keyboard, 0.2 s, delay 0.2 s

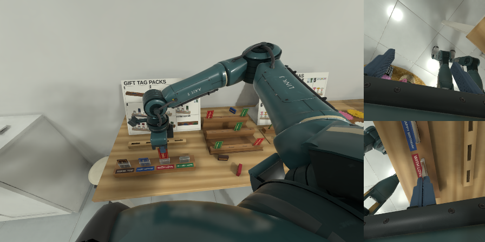R -73 395 276, 0 100 -2, -10 2 100, 0. L -485 319 23, 0 100 0, 88 0 47, 110. Base. Head -28 42. Camera 532, 0 67 74, 100 0 0

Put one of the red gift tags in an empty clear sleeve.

R> d1 f9
